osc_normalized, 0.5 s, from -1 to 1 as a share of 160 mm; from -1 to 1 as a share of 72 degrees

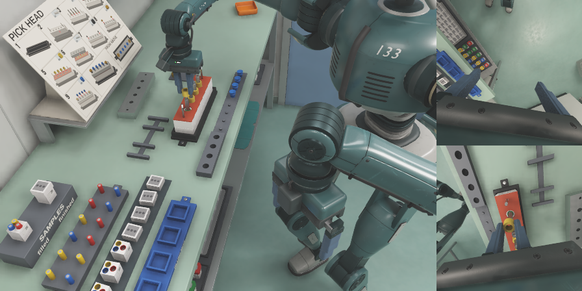R 390 -372 140, 0 0 -100, 71 -70 0, 21. L 466 229 265, 0 0 -100, 0 100 0, 110. Base. Camera 745 491 822, -33 -63 -70, -86 51 -6

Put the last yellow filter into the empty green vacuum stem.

[0.004, -0.011, -0.031, 0.000, 0.000, 0.000, 0.80, 0.000, 0.000, 0.000, 0.000, 0.000, 0.000, -1.00, 0.000, 0.000, 0.000]
